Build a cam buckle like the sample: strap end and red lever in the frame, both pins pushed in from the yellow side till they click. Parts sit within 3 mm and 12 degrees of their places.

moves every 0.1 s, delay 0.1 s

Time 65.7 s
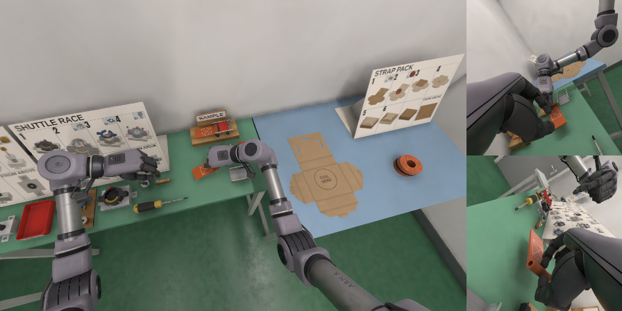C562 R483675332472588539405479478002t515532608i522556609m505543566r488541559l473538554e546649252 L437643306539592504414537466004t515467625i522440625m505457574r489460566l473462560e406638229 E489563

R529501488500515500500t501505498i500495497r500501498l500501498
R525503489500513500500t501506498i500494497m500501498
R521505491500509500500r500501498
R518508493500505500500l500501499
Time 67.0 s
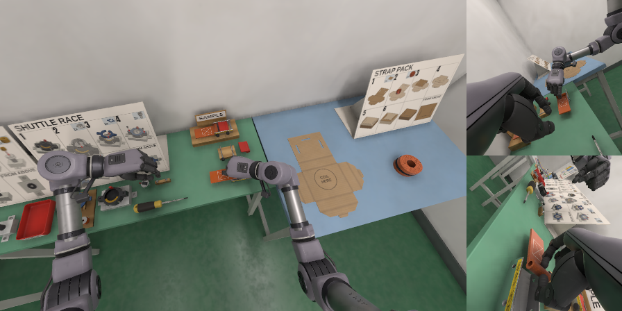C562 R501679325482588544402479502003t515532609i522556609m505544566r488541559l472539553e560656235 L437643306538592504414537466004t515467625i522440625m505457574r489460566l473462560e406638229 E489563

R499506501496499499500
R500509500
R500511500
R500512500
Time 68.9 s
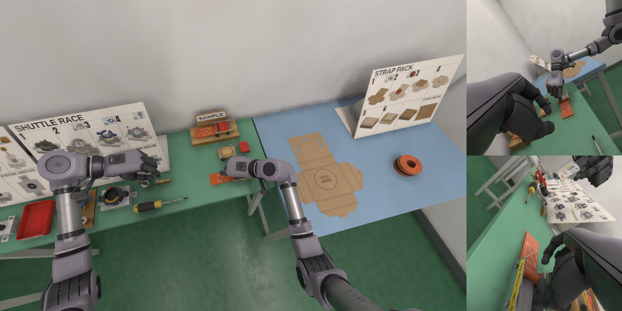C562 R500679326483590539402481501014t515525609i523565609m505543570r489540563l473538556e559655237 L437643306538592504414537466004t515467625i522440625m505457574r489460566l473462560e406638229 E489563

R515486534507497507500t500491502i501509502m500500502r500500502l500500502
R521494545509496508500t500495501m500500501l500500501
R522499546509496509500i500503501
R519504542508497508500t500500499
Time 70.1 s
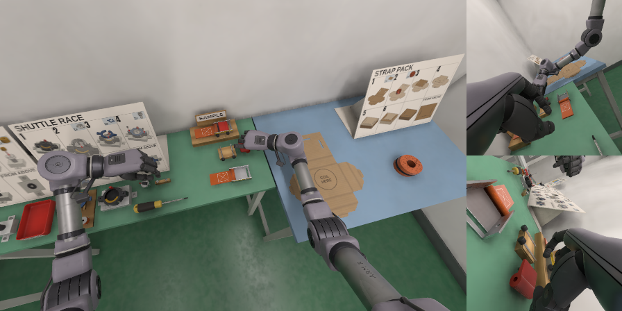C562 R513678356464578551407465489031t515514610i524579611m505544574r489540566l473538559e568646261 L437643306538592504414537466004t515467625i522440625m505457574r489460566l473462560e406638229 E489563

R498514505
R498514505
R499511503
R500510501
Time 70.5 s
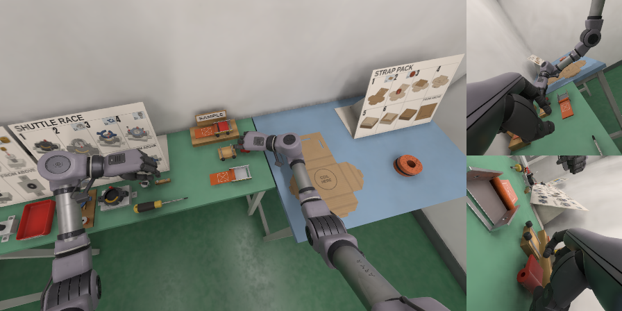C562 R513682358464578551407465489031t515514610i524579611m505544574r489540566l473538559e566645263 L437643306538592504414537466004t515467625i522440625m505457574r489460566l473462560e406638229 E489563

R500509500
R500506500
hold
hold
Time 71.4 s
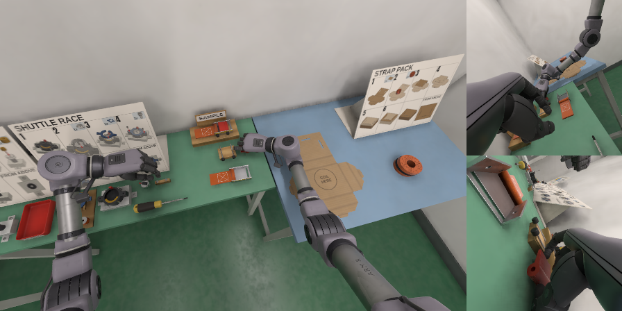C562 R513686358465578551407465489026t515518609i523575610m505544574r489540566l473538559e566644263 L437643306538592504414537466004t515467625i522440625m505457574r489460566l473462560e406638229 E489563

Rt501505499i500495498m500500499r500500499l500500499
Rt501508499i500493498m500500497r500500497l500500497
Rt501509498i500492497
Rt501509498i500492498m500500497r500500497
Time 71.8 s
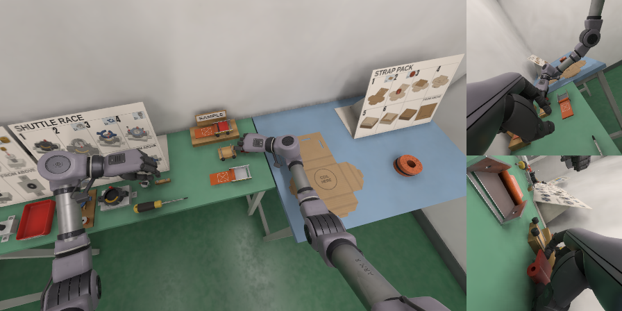C562 R513686358465578551407465489024t515519608i523574609m505544573r489540565l473538558e565644263 L437643306538592504414537466004t515467625i522440625m505457574r489460566l473462560e406638229 E489563

Rt501509498m500500497r500500497l500500498
Rm500500497l500500498
Ri499491498m500500497r500500497l500500498
Rm500500497l500501498
R500499500t501504499i500495499m500500497r500501497l500501498
R500493500t501503499i500496499m500500497l500501498
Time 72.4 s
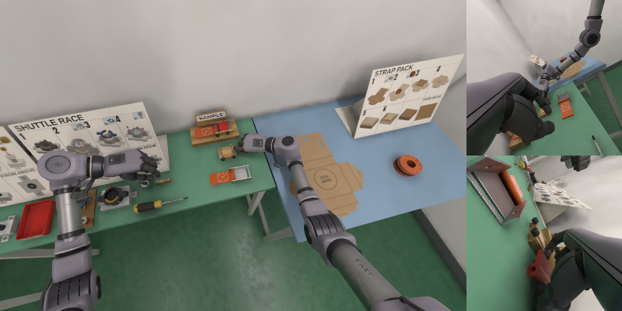C562 R513686358465578551407465489023t515520608i523573610m505544567r489540559l473538554e565644263 L437643306538592504414537466004t515467625i522440625m505457574r489460566l473462560e406638229 E489563

R500486500m500501498r500501499l500501499
R500477498t501504499m500501500r500501500
R500471494
R498477478500501502500t501505499
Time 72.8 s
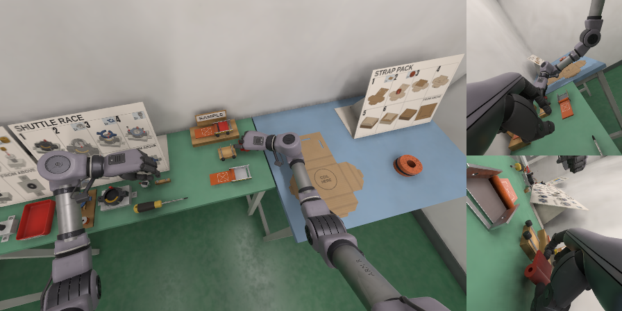C562 R513680358465578551407465489024t515519608i523573610m505545564r488541558l472539552e567645262 L437643306538592504414537466004t515467625i522440625m505457574r489460566l473462560e406638229 E489563

R496485462499502504500t501506499i500495499m500500499r500501499
R495496451498502505500t501507498i500494498l500501499
R495500452499501505500t501508498i500493498
R496503460499501504500t501509498m500500499r500500499
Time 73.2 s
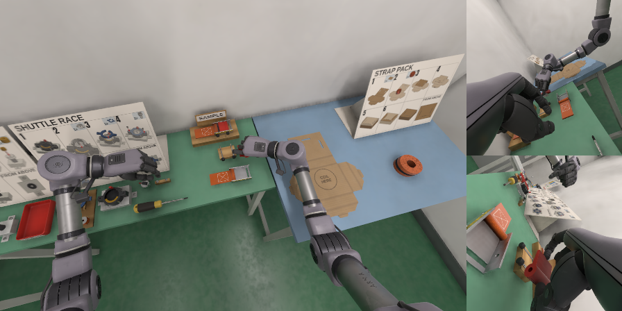C562 R511673344463577551408461492024t515519609i523573610m505545564r488543557l472540552e570651248 L437643306539592504414537466004t515467625i522440625m505457574r489460566l473462560e406638229 E489563

R496505466i500492498
R497508474t501510498
R498509481500500501500
R499505491
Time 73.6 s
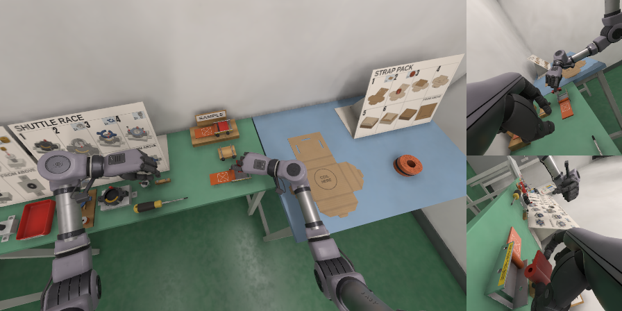C562 R509675329461576551409458493024t515520609i523573609m505545563r488543556l472540551e571655234 L437643306538592504414537466004t515467625i522440625m505457574r489460566l473462560e406638229 E489563

hold
hold
hold
R500501500498500499500
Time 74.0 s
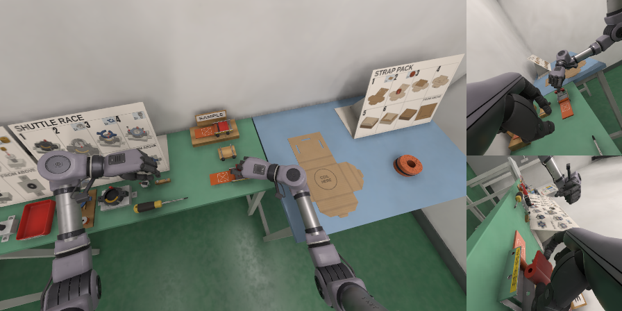C562 R509676326460576552410457494024t514520609i523573609m505545563r488543556l472540551e571656231 L437643306538592504414537466004t515467625i522440625m505457574r489460566l473462560e406638229 E489563

R500501500496500497500
R500500501495500497500
R500500501495501497500
R500501500495500496500
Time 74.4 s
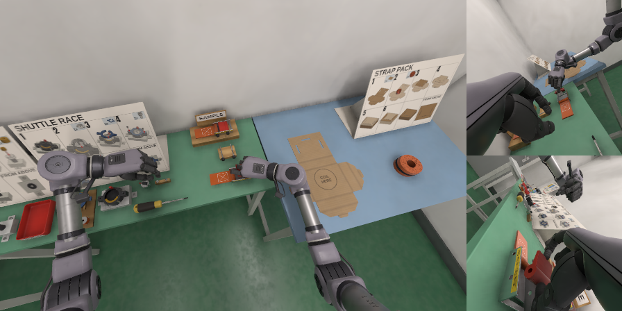C562 R509677326463579548409460496024t514520609i523573609m505545563r488543556l472540551e571656233 L437643306538592504414537466004t515467625i522440625m505457574r489460566l473462560e406638229 E489563

R500501500495500497500
R500500500495500497500
R500500500495500497500
R500500500495500497500
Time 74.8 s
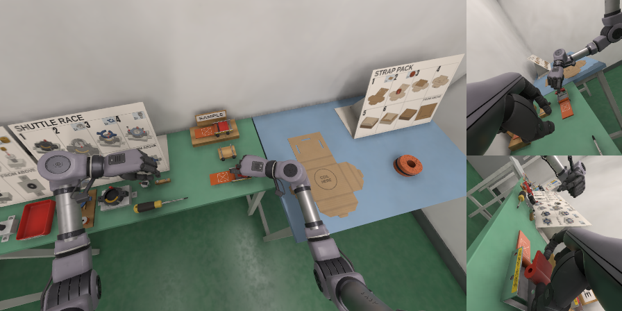C562 R509677326466584543407463499024t514520609i523573609m505545563r488543556l472540551e571655235 L437643306538592504414537466004t515467625i522440625m505457574r489460566l473462560e406638229 E489563

R500501501495501497500
R500502501496500497500
R500503500497500498500
R500503501
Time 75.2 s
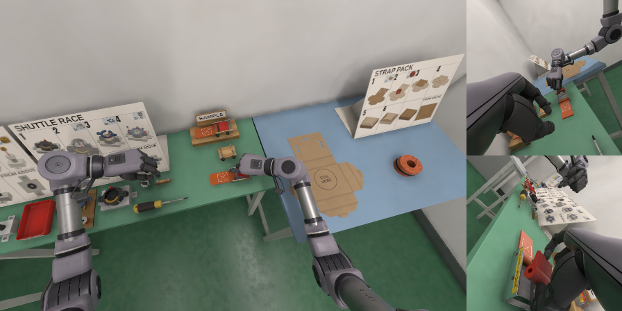C562 R509678326471589536405468502024t514520609i523573609m505545563r488543556l472540551e570655238 L437643306538592504414537466004t515467625i522440625m505457574r489460566l473462560e406638229 E489563

R499503502
R499502502
R500501501501500500500
R500501500502500500500
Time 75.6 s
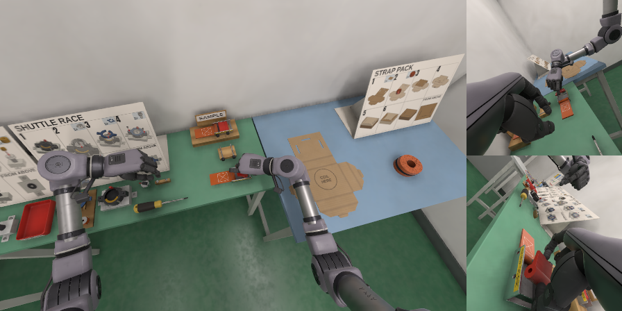C562 R509679327472589535405469502024t514520609i523573609m505545563r488543556l472540551e570655239 L437643306538592504414537466004t515467625i522440625m505457574r489460566l473462560e406638229 E489563

R500501500502500500500
R500500500502500501500
R500500500502500501500
R501501500502500500500t502507498i499495499
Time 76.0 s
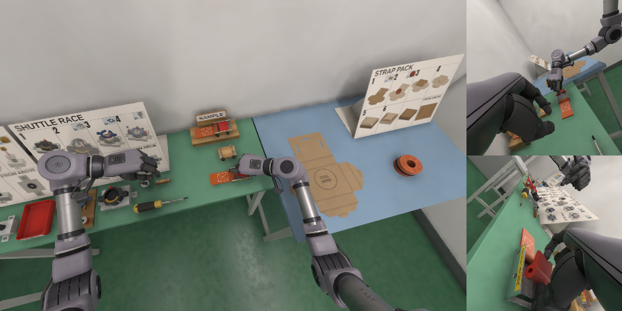C562 R509679327471588537405468501024t514520609i523573609m505545563r488543556l472540551e570655238 L437643306538592504414537466004t515467625i522440625m505457574r489460566l473462560e406638229 E489563

R500501500502500500500t502505498i500497500
R500501500502500500500m500500501r500500501
R500501499502500501500l500499501
R500501499503500501500m500500502
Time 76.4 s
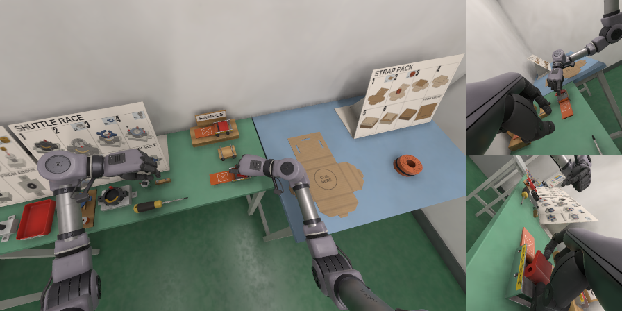C562 R509680327471587540405468500024t515520609i523573610m505545563r488543556l472540551e570655237 L437643306538592504414537466004t515467625i522440625m505457574r489460566l473462560e406638229 E489563

R500502499503500500500
R500504499502500500500
R500506500502500500500
R500509500
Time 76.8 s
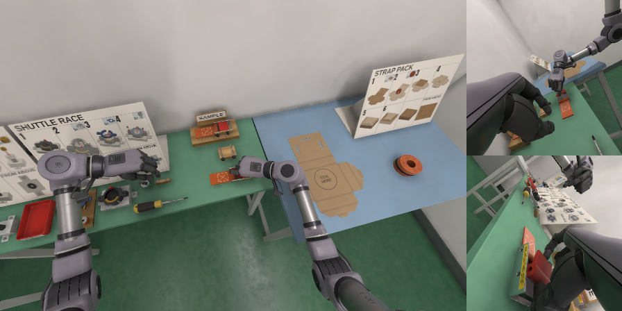C562 R509681327470585543405467499024t516520608i523574610m505545565r488543557l472539552e570655235 L437643306538592504414537466004t515467625i522440625m505457574r489460566l473462560e406638229 E489563

R500511500
R500507500
hold
hold
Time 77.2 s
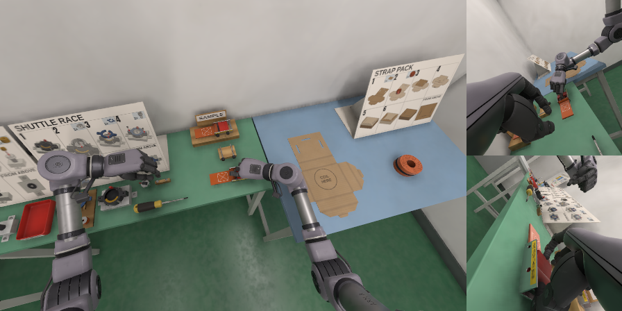C562 R509685327470585544405468499024t516520608i523574610m505545565r488543557l472539552e569656234 L437643306538592504414537466004t515467625i522440625m505457574r489460566l473462560e406638229 E489563

R501500500500499501500
R501500500499498502500
hold
hold
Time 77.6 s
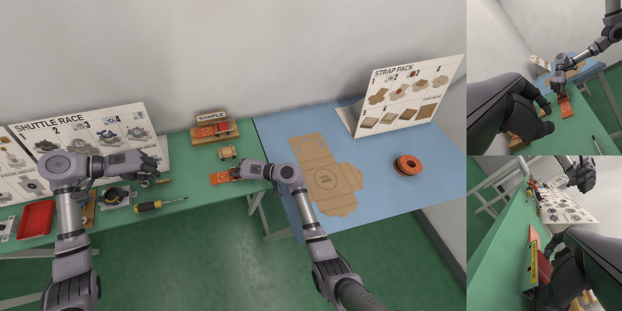C562 R509685326468584543406466497024t516520608i523574610m505545565r488543557l472539552e570655234 L437643306538592504414537466004t515467625i522440625m505457574r489460566l473462560e406638229 E489563

hold
R501500500500499500500
hold
hold
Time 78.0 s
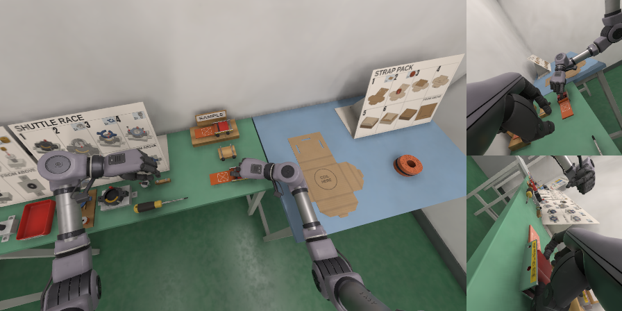C562 R510685327468584543406466496024t516520608i523574610m505545565r488543557l472539552e570655235 L437643306538592504414537466004t515467625i522440625m505457574r489460566l473462560e406638229 E489563

hold
R500499500t500503500r500500501 L507506505
Rt500501500i500499500 L515513511
Rt500499500i500501500r500500499 L523519516
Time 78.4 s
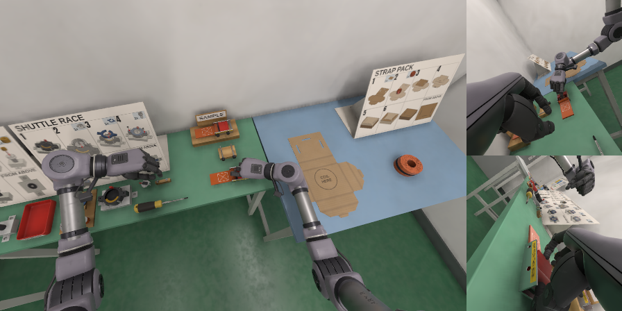C562 R510684327468584543406466496025t515519609i523574610m505545565r488543557l472539552e570655235 L439645308538592504414537466004t515467625i522440625m505457574r489460566l473462560e408639229 E489563

R500499500r500500499 L526523519
R500498500t500499500i500501500 L528525520500500499500
R500497500t500499500i500501500 L528525520
R500492500t500497500i500503500m500500501r500499502l500500501 L528525520
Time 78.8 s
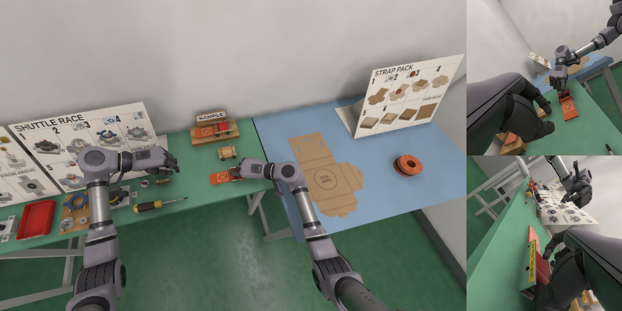C562 R510684327468585543406466497026t515518609i523575610m505545565r488543557l472539552e570655235 L450655316539592503414538466004t515467625i522440625m505457574r489460566l473462560e418642235 E489563

R500485500m500499505r500499505l500499504 L527524520501500500500
R500479500m500499507r500498506l500499505 L527523519
R499477503i500500499m500499506r500499505l500499504 L526522519
R492479515501501499500m500500504r500499504l500499503 L523519516
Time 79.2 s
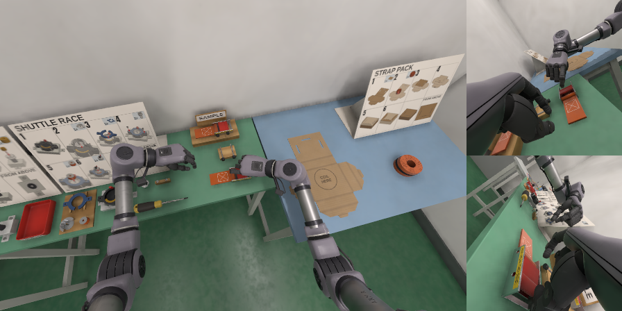C562 R510677327468584543406466496029t515516609i524577610m505544571r489541562l473538556e571655236 L462665324540592504414539466004t515467625i522440625m505457574r489460566l473462560e429643240 E489563

R486484528502502499500r500500503l500499502 L516514512
R483495532503503499500 L507508507
R484507529503503499500m500500501r500500501l500500501
R489515519502502499500
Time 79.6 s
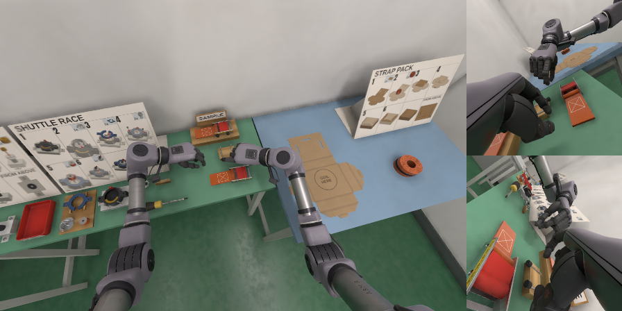C562 R505672336470584546405467498029t515516609i524577609m505544573r489540565l473537559e566653244 L468670329540592504414539466004t515467625i522440625m505457574r489460566l473462560e435642244 E489563

R494516511 L500500499500500499500
R498510505
R500504502 L500500500500500500500
hold
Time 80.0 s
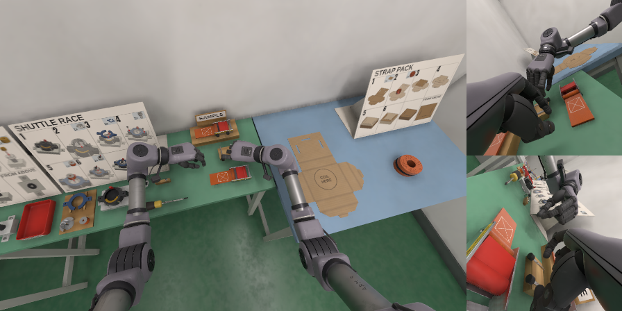C562 R502677343472583548405468499029t515516609i524577609m505544574r489540566l473538559e562652248 L468671328540591504414539466004t515467625i522440625m505457574r489460566l473462560e435642244 E489563

hold
R501505499t500501500i500498500
R501510500500499500500t500504500i499495500
R501513500t500508500i499492500
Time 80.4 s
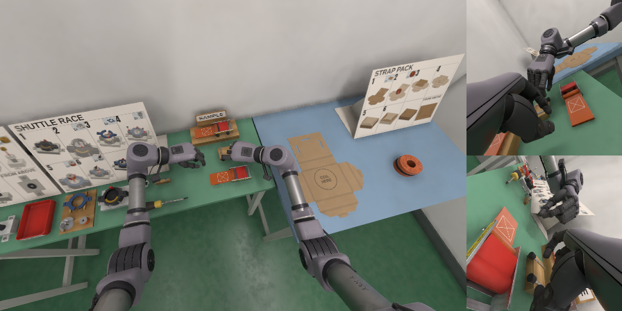C562 R502679342472583548405468499028t515516609i524576610m505544574r489540566l473538559e562652248 L468670328540592504414539466004t515467625i522440625m505457574r489460566l473462560e435642244 E489563

R500511501t500506500i499490500
R499509501t500504500i499495500
R499507502i499496500
R499506502t500502500
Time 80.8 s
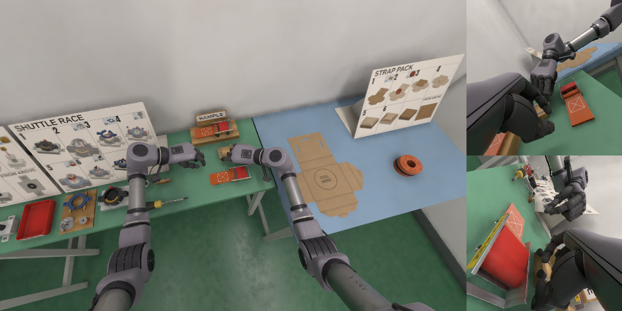C562 R502683343471583547405468498017t515523609i523567610m505544574r489540566l473538559e561652248 L468670328540592504414539466004t515467625i522440625m505457574r489460566l473462560e435642244 E489563

R500505503t500502500
R500503503t500503500
R499502503t500500499i500499499
Rt501503498i500496498m500500498r500500499l500500499
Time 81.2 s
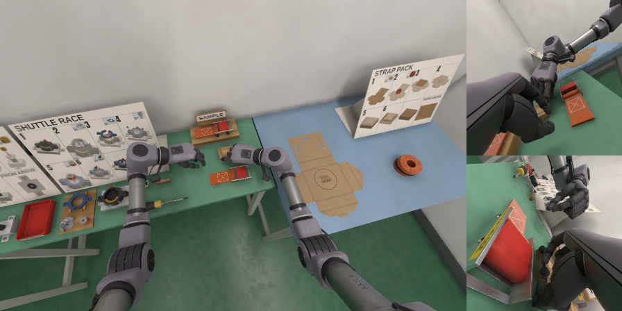C562 R502685344471583547405468498013t515526609i523565610m505544574r489540566l473538559e561652249 L468670328540592504414539466004t515467625i522440625m505457574r489460566l473462560e435642244 E489563

Rt500502500i500501500m500500501r500500501l500500501
Rt500502500i500499500m500499500r500499500l500501500
Ri500502501m500500501r500500501l500500501
Ri500499501
Rt500504501i500496501
Rt500505500
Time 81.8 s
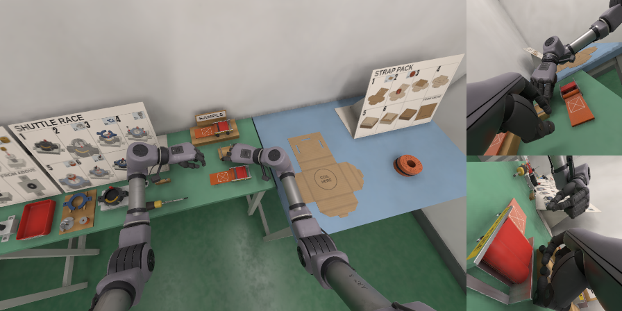C562 R502685344471583547405468498010t516528608i522564610m505543574r489540566l473538560e560651250 L468670328540592504414539466004t515467625i522440625m505457574r489460566l473462560e435642244 E489563

Ri500495500
Rt500503500i500495500
Ri500495500
Rt500499499i500498498r500500499l500500499
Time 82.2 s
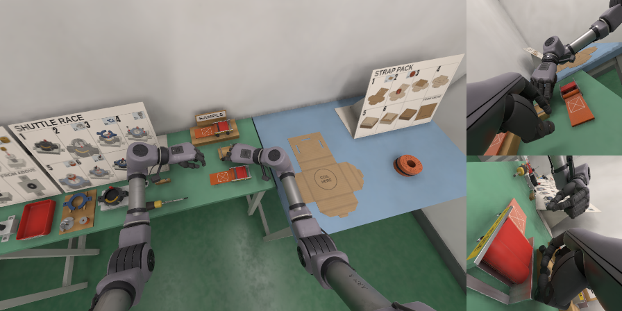C562 R502685344471583547405468498003t516532609i522558610m505544574r489540566l473538560e560651250 L468670328540592504414539466004t515467625i522440625m505457574r489460566l473462560e435642244 E489563

Rt501502498i500497497m500500498r500500498l500500498
Rt501506497i500495496m500500497r500500497l500500497
Rm500500497r500500497
Rt501507498i500494498m500500497r500500497l500500498
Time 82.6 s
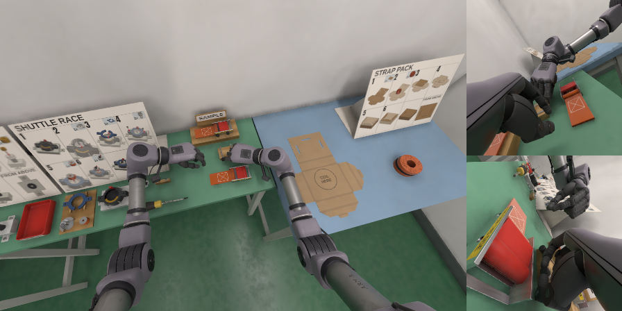C562 R502685344471583547405468498002t516533608i522557609m505544572r489540564l473538558e560651250 L468670328540592504414539466004t515467625i522440625m505457574r489460566l473462560e435642244 E489563

Rm500500497r500500497l500500498
Rm500500497r500500497l500500498
Rm500500497r500500497l500500498
hold
R500499500m500500497r500501497l500501498
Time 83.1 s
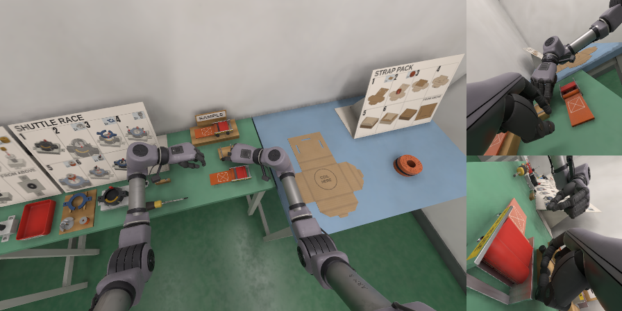C562 R502685344471583547405468498002t515533608i522557610m505544568r489540560l473538555e560651250 L468670328540592504414539466004t515467625i522440625m505457574r489460566l473462560e435642244 E489563

R500493500
R501485499m500500497l500501498
R501480490500501499500m500501498r500501499l500501498
R502480478501501498500
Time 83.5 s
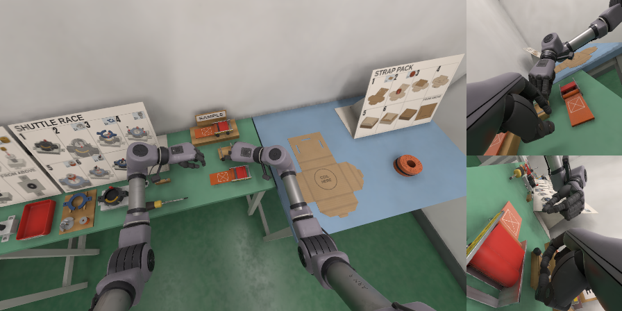C562 R502681344472583548405468499002t515533608i522557610m505544564r488541557l473539552e561652249 L468670328540592504414539466004t515467625i522440625m505457574r489460566l473462560e435642244 E489563

R503487463501501496500
R504496452501501495500 L502500499
R504500446502501495500 L509500502
R504501445502501495500 L519500505
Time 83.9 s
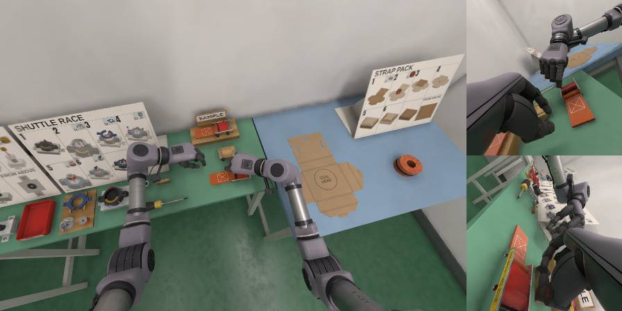C562 R503676330477584550404474500002t515533608i522557610m505545563r488542556l472539551e563656236 L468670328540592504414539466004t515467625i522440625m505457574r489460566l473462560e435642244 E489563

R504500446502501495500 L530500508
R504500449501501495500 L537500509
R503503456501501496500 L540501510
R502508468501500497500 L537503510
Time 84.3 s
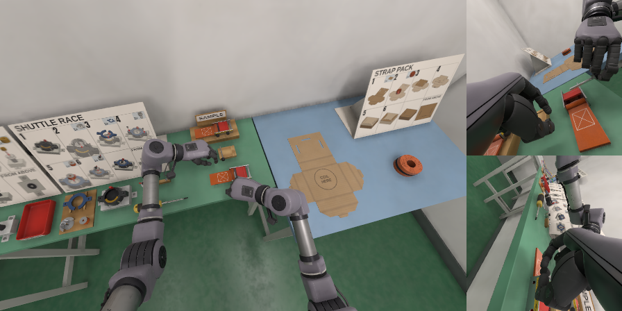C562 R505676306485584553402481501002t515533608i522557610m505545563r488542556l472539551e563657212 L480671331540592504414539466004t515467625i522440625m505457574r489460566l473462560e443642247 E489563

R501514482500500498500 L530506508
R500519494 L525509505
R500521501 L519513502
R500519503 L516517500
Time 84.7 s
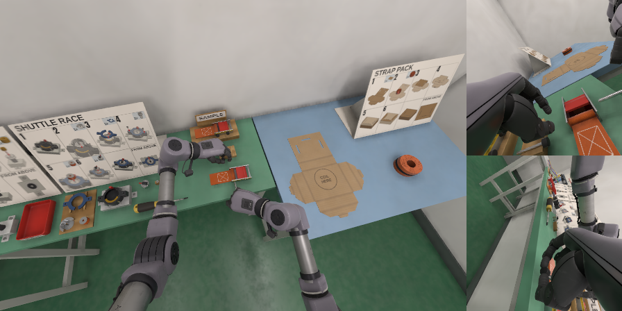C562 R505683298488584553401484502002t515533608i522557610m505545563r488542556l472539551e562656201 L495674334540592504414539466004t515467625i522440625m505457574r489460566l473462560e451640249 E489563

R500511502 L511517499
L507515499
L504513499
L502511498
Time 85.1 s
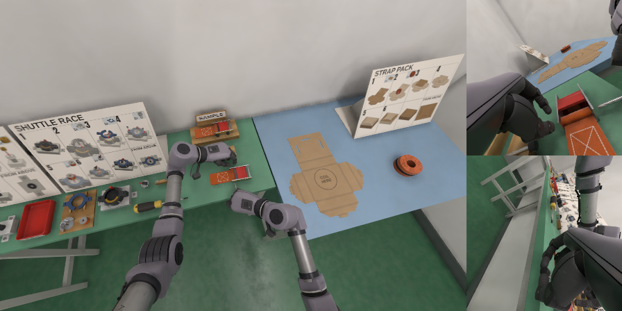C562 R506687298488584553401484502002t515533608i522557610m505545563r488542556l472539551e562656201 L499681334540592504414539466004t515467625i522440625m505457574r489460566l473462560e454640249 E489563

L500507499
L500503499
hold
hold
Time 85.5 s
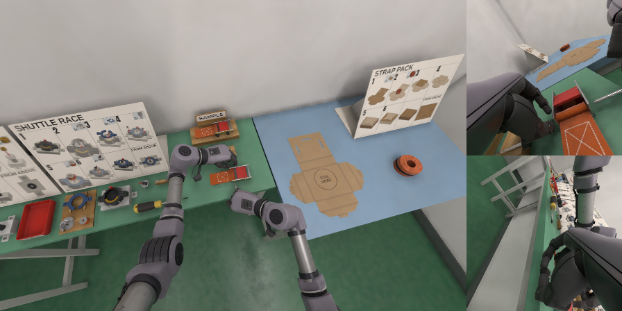C562 R506687298488584553401484502002t515533608i522557610m505545563r488542556l472539551e562656201 L499683334540592504414539466004t515467625i522440625m505457574r489460566l473462560e454640249 E489563

R499501500500501500500 L500500499
R499502501500503500500 L501500497
R499501502
R499500504
